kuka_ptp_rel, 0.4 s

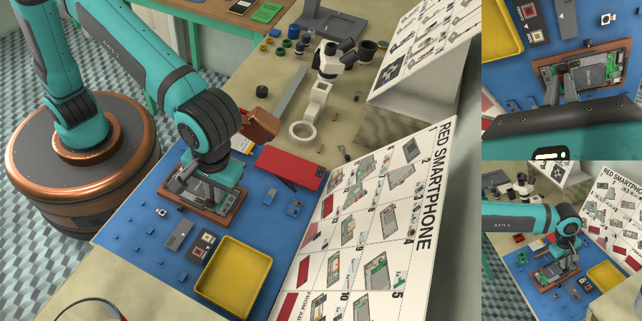R joints 11 15 93 0 72 -105, 782 -143 48, 0 0 -100, -100 -6 0, 10. Camera 1005 -427 639, -30 53 -80, 86 52 2

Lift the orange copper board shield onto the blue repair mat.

PTP_REL {A1 -1.79, A2 2.10, A3 -3.29, A4 0.00, A5 1.19, A6 1.79}
GRIP(7.5)
